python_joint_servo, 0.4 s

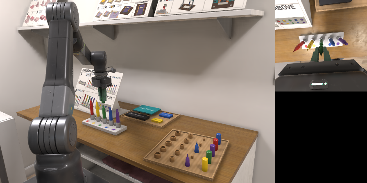R joints -39 40 75 0 65 38, 525 288 165, 0 0 -100, 0 -100 0, 14. Torso joints 480. Base. Camera -267 -615 529, 74 61 -27, 63 -78 -4
arm.servo_j([-0.672, 0.690, 1.309, 0.002, 1.142, 0.666])
arm.gripper.move(0.014)
torso.move(0.480)
base.move(0.000, 0.000, 0.000)

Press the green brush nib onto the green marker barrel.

arm.servo_j([-0.669, 0.686, 1.315, 0.002, 1.138, 0.663])
arm.gripper.move(0.000)
